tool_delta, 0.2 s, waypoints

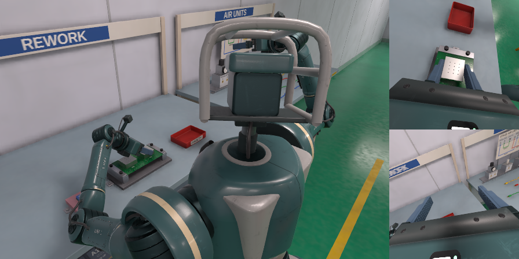R 202 225 1055, -56 26 79, 83 6 56, 110. L -187 592 898, 50 64 58, 76 0 -65, 46. Base. Camera 655, 1 49 87, 100 -1 0

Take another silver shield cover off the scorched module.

R500500500 L510500490500500500490 B500500500
